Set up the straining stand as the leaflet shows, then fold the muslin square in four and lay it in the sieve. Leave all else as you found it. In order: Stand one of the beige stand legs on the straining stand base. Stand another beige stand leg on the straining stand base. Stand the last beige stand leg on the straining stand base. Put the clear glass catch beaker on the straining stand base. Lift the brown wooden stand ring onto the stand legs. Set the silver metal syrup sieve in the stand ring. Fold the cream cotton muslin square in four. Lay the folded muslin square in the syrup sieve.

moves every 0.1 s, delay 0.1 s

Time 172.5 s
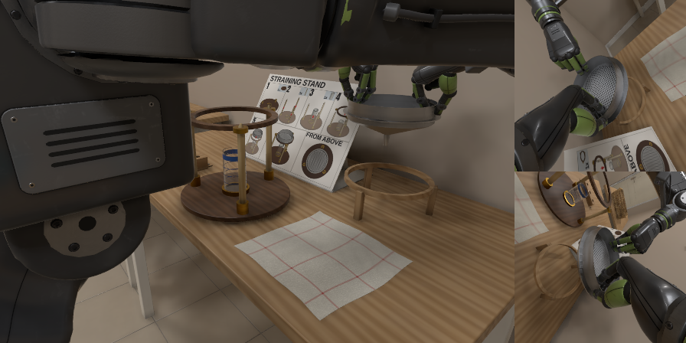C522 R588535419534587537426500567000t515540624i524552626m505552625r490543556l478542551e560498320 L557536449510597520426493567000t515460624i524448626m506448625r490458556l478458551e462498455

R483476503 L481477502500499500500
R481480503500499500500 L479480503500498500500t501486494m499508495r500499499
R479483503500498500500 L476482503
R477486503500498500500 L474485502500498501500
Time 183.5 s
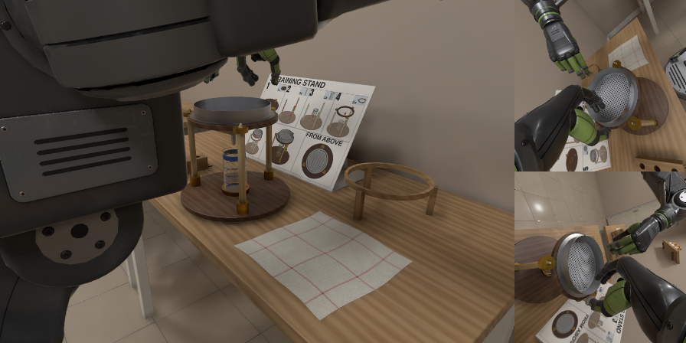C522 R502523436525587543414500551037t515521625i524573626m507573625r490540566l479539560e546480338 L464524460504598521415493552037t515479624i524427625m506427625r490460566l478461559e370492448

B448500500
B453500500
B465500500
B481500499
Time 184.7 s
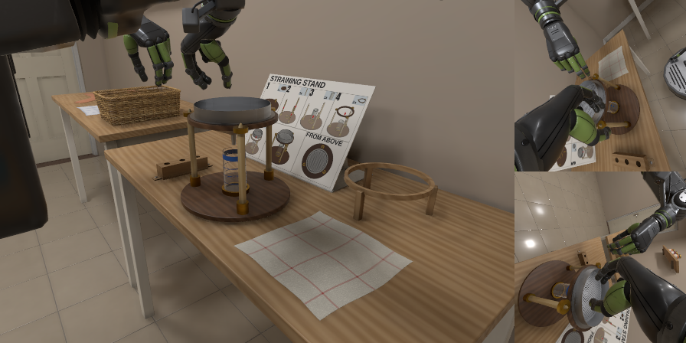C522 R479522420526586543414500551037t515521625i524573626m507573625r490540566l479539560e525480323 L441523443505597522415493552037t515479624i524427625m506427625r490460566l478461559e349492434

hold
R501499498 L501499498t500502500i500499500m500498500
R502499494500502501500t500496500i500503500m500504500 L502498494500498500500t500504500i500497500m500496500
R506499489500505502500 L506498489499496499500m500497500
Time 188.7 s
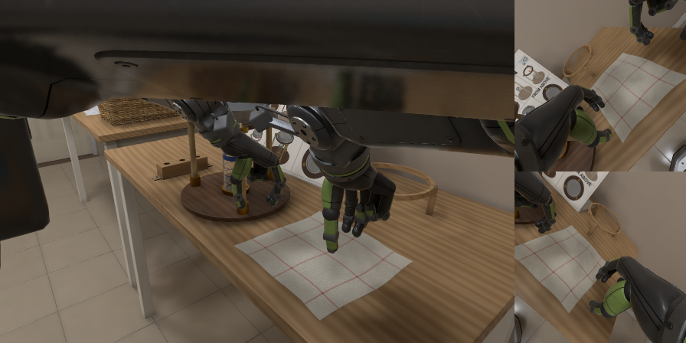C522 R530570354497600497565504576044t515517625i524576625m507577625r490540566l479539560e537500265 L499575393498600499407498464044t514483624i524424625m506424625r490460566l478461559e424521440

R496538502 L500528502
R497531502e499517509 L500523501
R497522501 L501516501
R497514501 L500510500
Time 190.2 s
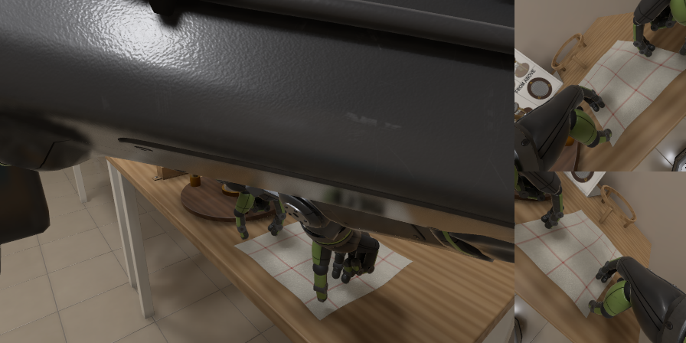C522 R529591356498600497565504576044t515517625i524576625m507577625r490540566l479539560e537512271 L500591394498600499407498464044t514483624i524424625m506424625r490460566l478461559e423529438

hold
R499501500501500499500 L499501499
R498503500502500498500 L499503499500500499500
R498505499502500498500 L499505499500500498500e499501499
R498505499503500497500 L498506500500500498500
R498505499 L498505500500500498500
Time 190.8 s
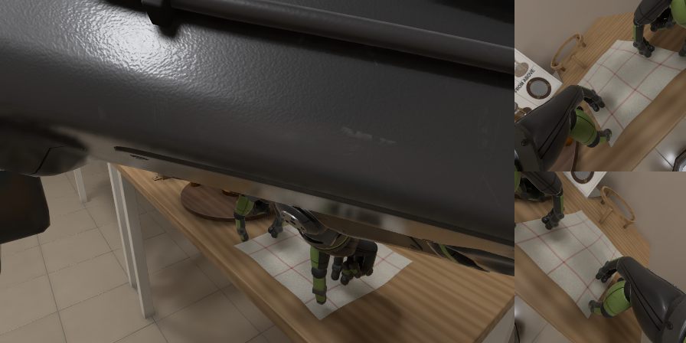C522 R529593356500600499565501576044t515517625i524576625m507577625r490540566l479539560e536513270 L500593393499600499407499464044t514483624i524424625m506424625r490460566l478461559e422529437

R498503499502500499500 L498503500
R499501500501500499500 L499501500
hold
hold
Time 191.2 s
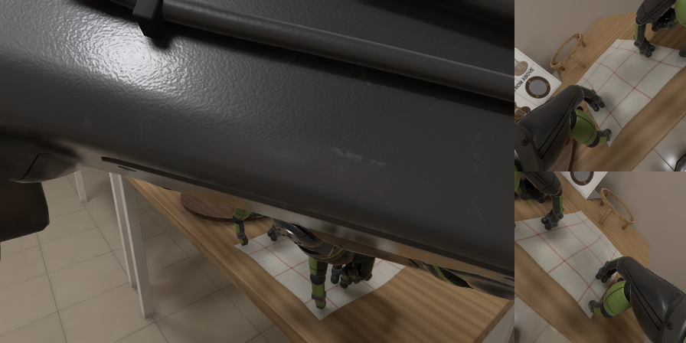C522 R528595355502600502565497576044t515517625i524576625m507577625r490540566l479539560e535515269 L500594394501600499407501464044t514483624i524424625m506424625r490460566l478461559e421530437

hold
hold
R499501499 L499501499
R499502499 L499502499
R499502500 L499503500
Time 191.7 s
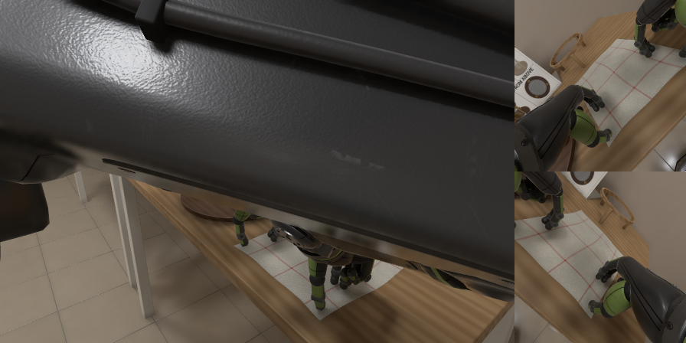C522 R528595355502600502565497576044t515517625i524576625m507577625r490540566l479539560e535516269 L500595394501600499407501464044t514483624i524424625m506424625r490460566l478461559e421530437

R500502500 L499502500
R500503500 L499503500
L499503500t501500500
Rt501501500 L499503500501500500500
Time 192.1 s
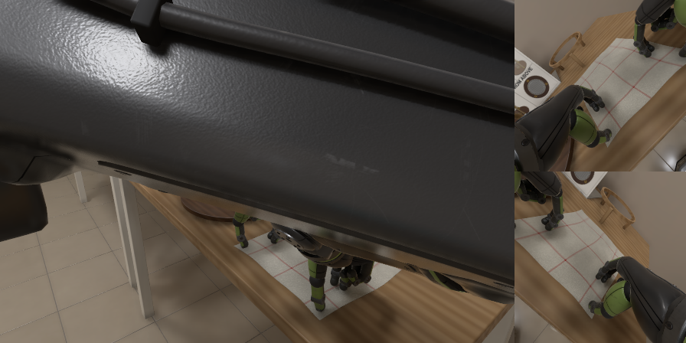C522 R528596356502600502565497576045t514516625i524576625m507577625r490540566l479539560e535516270 L500596394501600499407501464044t514483624i524424625m506424625r490460566l478461559e421531437

hold
Rt501502500
R499502499
Rt502502500 Lt502499501
L499502500
Rt502502500
hold
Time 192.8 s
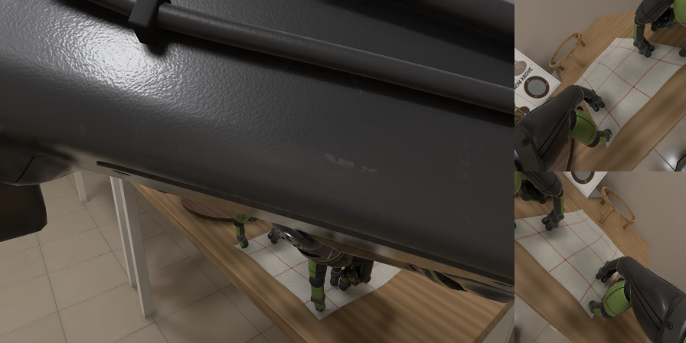C522 R528596356502600502565498576045t514517624i524576625m507577625r490540566l479539560e535516270 L500596394501600500407501464044t514483625i524424625m506424625r490460566l478461559e422531437

hold
Rt502502500
R500502500500500500500 L499503500500500500500
R500502500499500501500 L499502500499500501500t503499500
Rt503503500
R499502500499500500500 L499502500500499501500
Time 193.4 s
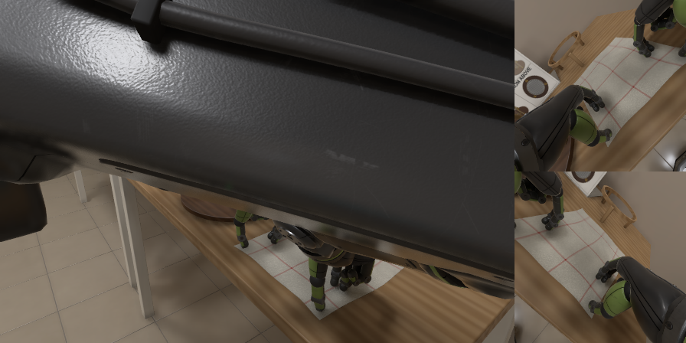C522 R528596356501600501565499576044t515517624i524576625m507577625r490540566l479539560e535516270 L500596394500600499407499464044t514483625i524424625m506424625r490460566l478461559e422531437

R499502499 L499502500
L499502500500500500500
Rm499500500
Li500499501m500499501
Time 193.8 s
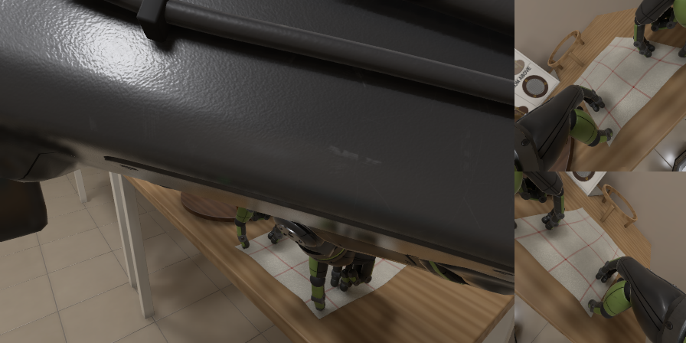C522 R528596356501600500565500576043t516518624i524576625m507577625r490540566l479539560e536516271 L500596394499600499407499464044t516483625i524424625m506424625r490460566l478461559e422531436

Rt501502499 L498503500t500499500
Rt501502500 Lt499499499
Rt500501500 L498503500i500498500
R499502500
Rm501500500 Lt499501500i500498500
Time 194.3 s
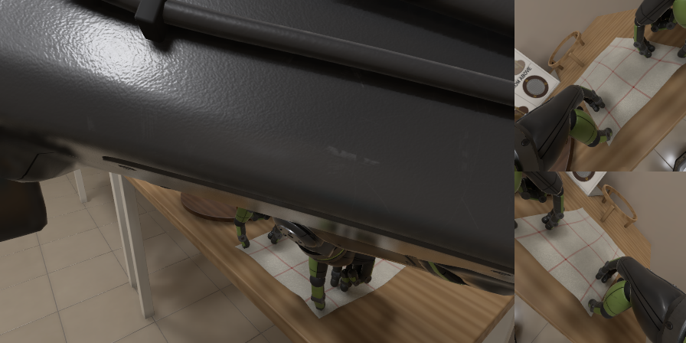C522 R528596356501600500565500576043t516518624i524576625m506576625r490540566l479539560e536516271 L500596394500600499407499464042t516482624i524425626m506424625r490460566l478461559e422531437

R499503499 Li500498500
Lm500498500
Rt499500500 Li500498500
R499502499t499504500i500496500m500495500 Lt500495500i500504500m500504500
hold
Ri500496500m500495500 Li500504500
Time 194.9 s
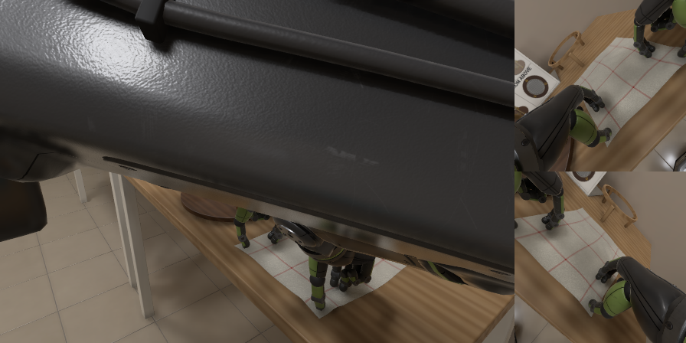C522 R528596356501600500565500576042t515518624i524575625m507575625r490540566l479539560e536516271 L500596394500600499407500464042t515481624i524424625m506424625r490460566l478461559e422531436

R499503499500500500500t500504500i500496500m500495500 Lt500497500i500505500m500504500
Ri500496500m500495500 Lt500497500m500504500
R499502499t500504500i500496500m500495500 Lt500497500i500504500m500504500
Rt500505500i500496500m500495500 Lt500497500i500505500m500504500
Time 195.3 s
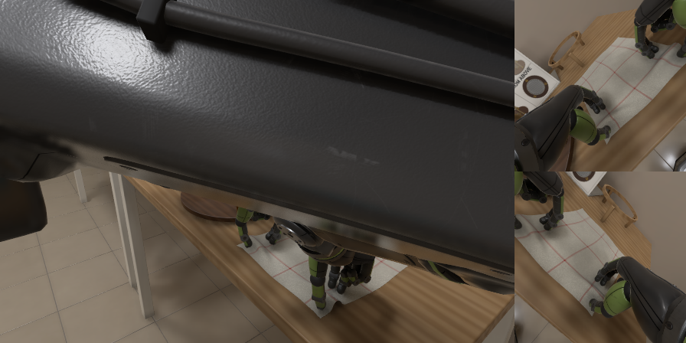C522 R528596356500600500565500576033t515520624i524569625m507568625r490540566l479539560e536516271 L501596394500600499407500464032t515476624i524429625m506430625r490460566l478461559e422531437

Ri500496500m500495500 L498503500t500497500m500504500
Rt501500500i500496500m499495500 Lt500497500i500505500m500504500
Ri500496500m499495500 Lt500502500i500505500m500504500
Ri500496500m500495500 Li500505500m500504500
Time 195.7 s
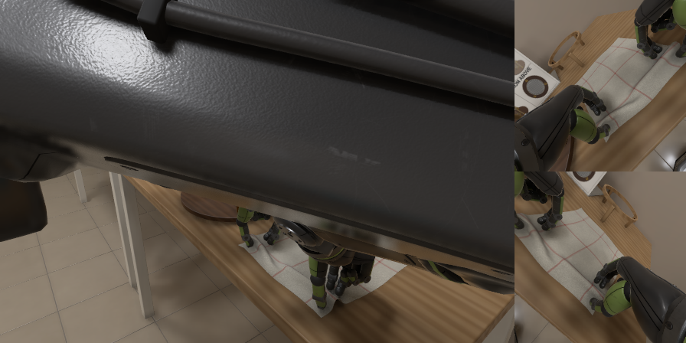C522 R528596356500600500565500576026t515522624i524564625m506561625r490540566l479539560e536516271 L501596394500600499407499464024t515474624i524434625m506435625r490460566l478461559e422531437

Ri500496500m500495500 Li500505500m500504500
R499503498t500501500i500495500m500495500 Li500505500m500504500
Ri500495500m500495500 Li500505500m500505500
Ri499495500m500495500 Li499505500m500505500
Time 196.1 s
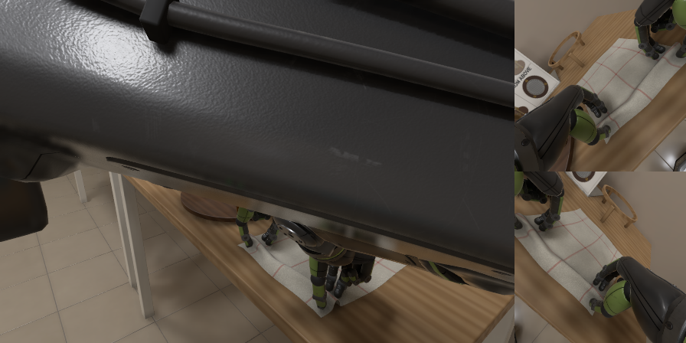C522 R528596356501600500565500576021t515521624i524560625m506555625r490540566l479539560e536516271 L501596394500600499407500464022t515476624i524439625m506440625r490460566l478461559e422531436

Ri499494500m500495500 Li499506500m500505500
R499503498i500494500m500495500 L497503500i499506500m500505500
Ri500493500m500495500 Li500507499m500505500
Ri500493499 Li500508499m500505500
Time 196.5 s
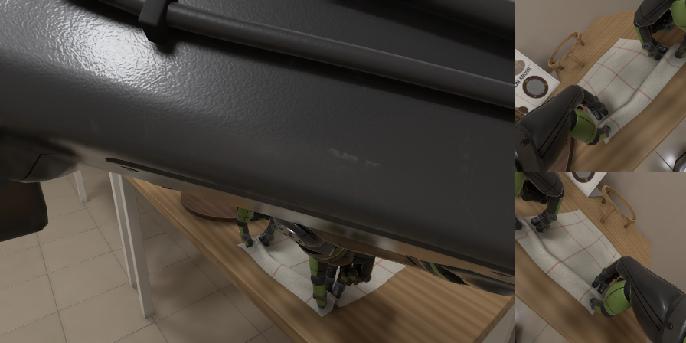C522 R529596356501600501565499576015t515521624i524554626m506549626r490540566l479539560e535516271 L501596393500600499407500464016t515477624i524444626m506447625r490460566l478461559e422531437

Rt500504500i499497499m500499499 Li500507499m500505500
Rt501510499i499497499m500497499r500500499l500500499 Lt500498500m500503500
Rt501514498i498496498m499495498r500500497l500500497 Lt500492500i498503499m500502499r500500499
Rt501514498i499497499l501500497 Lt500488498i498504498m499503498r500500497l501500498
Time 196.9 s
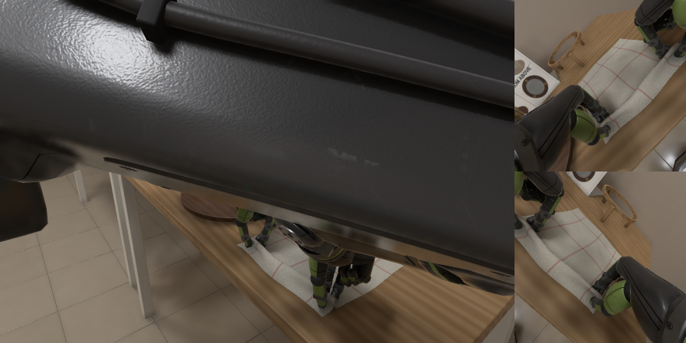C522 R528596356500600500565500576004t515526624i523546624m506545625r490540566l479539559e535516271 L501596393500600499407499464009t515476624i524451625m506452625r490460566l478461559e422531437

Rt501510498i500498499r500500497 Lt501486497i498505498m499504498
Rr500500497l501501498 Lt501490498m499504499r500500497l501499497
Rl500500498 Lm500503499r500500497
Rr500500497l500500498 Li499503499r500500497l500500498
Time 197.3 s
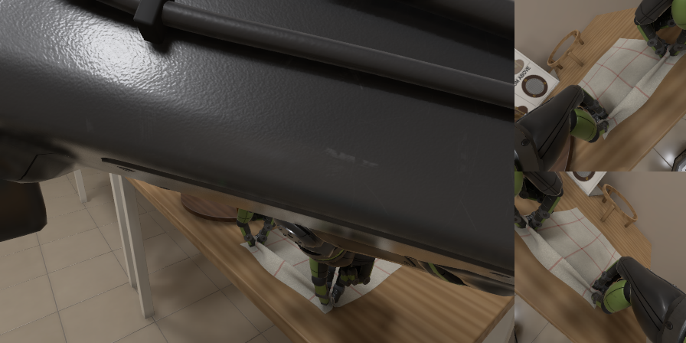C522 R528596356500600500565500576000t515532623i523545624m505544624r490540562l479540555e535516271 L500596393499600499407499464000t515468623i523454624m505455624r490460562l479460556e422531436

Rl500500498 Lt500492499i499504499m500503499r500500497l500500498
Rt501511497i498496498m500496497r500501497l500501498 L499501500t501488497i498506498m499505498l500500498
R499500499t501514496i498494498m500495497l500501498 L499500500t501485496i498507497m499506497r500499497l500499498
R499499499r500501498 L499499500t501484495i498508497l500499498
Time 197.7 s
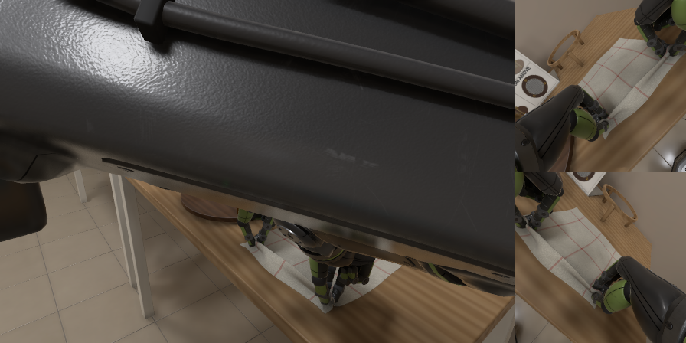C522 R528596356500600500565500576000t516533623i523545624m506544624r490540558l479540553e535516271 L500596393499600499407499464000t515467624i523454624m505456624r490460559l479460554e422531436

R499497499r500501498l500501499 L499497500l500499498
R499495499t501515495l500501499 L499495500r499499499
R499493500r500501499l500501499 L499493500l500499499
R499491500r500502499 L499491500r500499499
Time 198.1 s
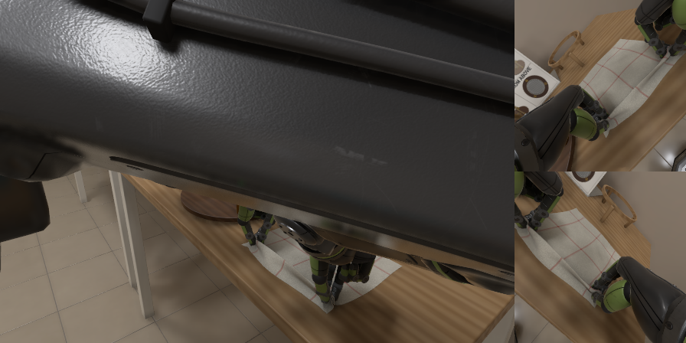C522 R528595355500600500565500576000t516533623i524545624m507544624r490541556l478541551e536515270 L500595393499600499407498464000t516466624i524454624m505456624r490458557l478458552e422530437

R500489499 L500489499r500499499
R500487498 L500487499r500499499
R500484498 L500485498
R501483498 L501484498
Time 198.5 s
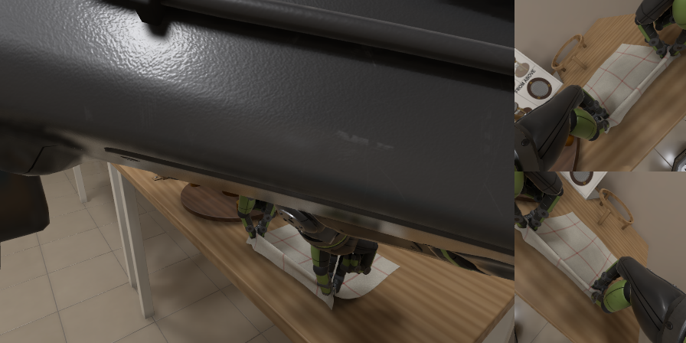C522 R529590355500600500565500576000t516533623i524545624m507544624r490543556l478542551e536513269 L500590393499600499407499464000t516466624i524454624m505456624r490457556l478458551e422529437

R501483498 L501483497
R501487499 L500486498
L500492499
R499497500
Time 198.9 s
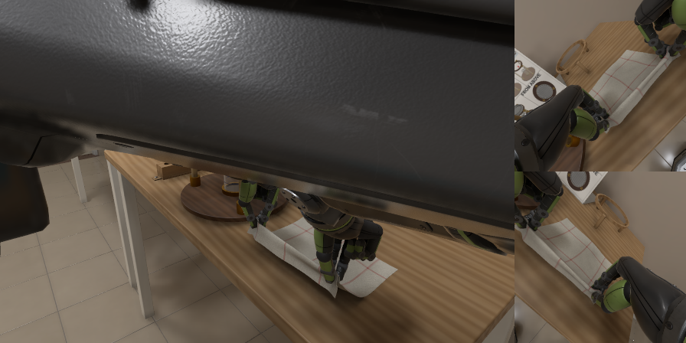C522 R529585355501600500565500576000t516533623i524545624m507544624r490543556l478542551e536510267 L501584392499600499407499464000t516466624i524454624m505456624r490457556l478458551e423526438

hold
R499499500
Re501497502
hold
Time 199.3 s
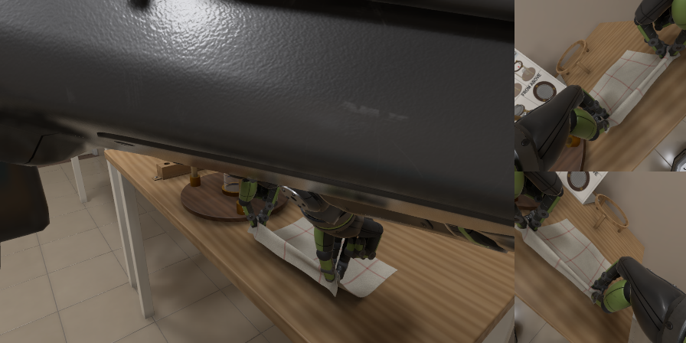C522 R529584355500600500565500576000t516533623i524545624m507544624r490543556l478542551e536510267 L501584392499600499407499464000t516466624i524454624m505456624r490457556l478458551e424526438

L499500500
hold
hold
hold
R500496498 L499495499
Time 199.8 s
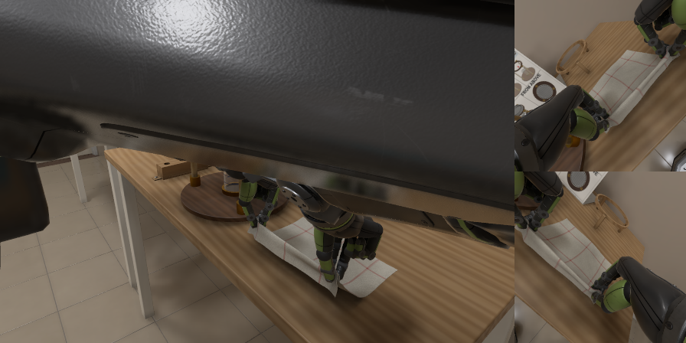C522 R529584355500600500565500576000t516533623i524545624m507544624r490543556l478542551e537509268 L501585392499600499407499464000t516466624i524454624m505456624r490457556l478458551e424526438

R500492496 L500491497e504494501
R501487494 L501487494
R502484493 L502484493501500499500
R502481492500501501500 L502481492
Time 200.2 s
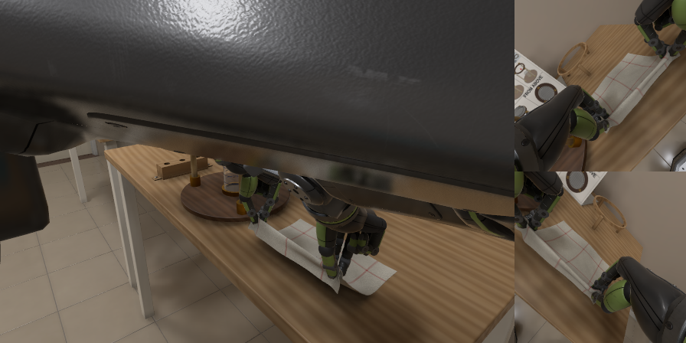C522 R530581353501600500565500576000t516533623i524545624m507544624r490543556l478542551e536507266 L502581391499600499407499464000t516466624i524454624m505456624r490457556l478458551e425525438

R502480491 L503479491
R503479490500500500500 L503479491
R504480491 L502480491
R503479491 L502480491
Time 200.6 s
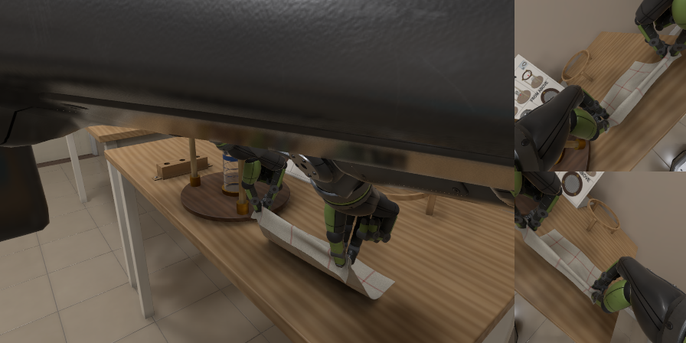C522 R531572349500600500566500575000t516533623i524545624m507544624r490543556l478542551e536503260 L503572387500600500407500464000t516466624i524454624m505456624r490457556l478458551e429522437

R502478491e497486488 L502480490e512489498
R501478491 L501479491
R500478491 L500479492
R500478492 L499479492
